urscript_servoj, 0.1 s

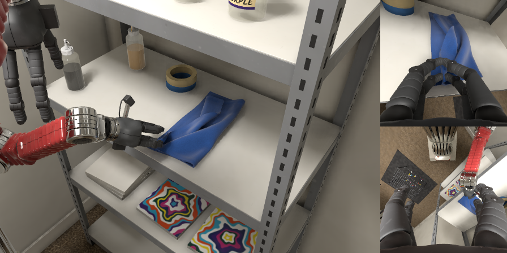R joints 119 15 -79 103 121 -100 3, 339 14 1323, 0 0 -100, 0 100 0, 126, tips 18 -74 147, 18 74 147, -18 74 147, -18 -74 147. L joints 8 4 -21 120 -34 -85 150, 526 230 992, 72 39 -57, 61 -75 26, 0, tips 18 2 147, 18 -6 148, -18 -7 147, -18 9 147. Torso joints 546. Camera 516 -510 1669, 10 74 -66, 99 -13 0
servoj([2.0783, 0.2634, -1.3785, 1.7925, 2.1150, -1.7535, 0.0558]) # right
rq_move(0) # right
set_thumb([0.018, -0.074, 0.147]) # right
set_index([0.018, 0.074, 0.147]) # right
set_middle([-0.018, 0.074, 0.147]) # right
set_ring([-0.018, -0.074, 0.147]) # right
servoj([0.1327, 0.0672, -0.3718, 2.0951, -0.5958, -1.4882, 2.6101]) # left
rq_move(255) # left
set_thumb([0.018, 0.002, 0.147]) # left
set_index([0.018, -0.006, 0.148]) # left
set_middle([-0.018, -0.007, 0.147]) # left
set_ring([-0.018, 0.009, 0.147]) # left
set_torso([0.546])

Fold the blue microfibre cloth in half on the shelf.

servoj([0.1255, 0.0650, -0.3712, 2.0823, -0.6042, -1.4758, 2.6225]) # left
set_thumb([0.018, -0.033, 0.120]) # left
set_index([0.018, 0.043, 0.104]) # left
set_middle([-0.018, 0.039, 0.107]) # left
set_ring([-0.018, -0.039, 0.107]) # left
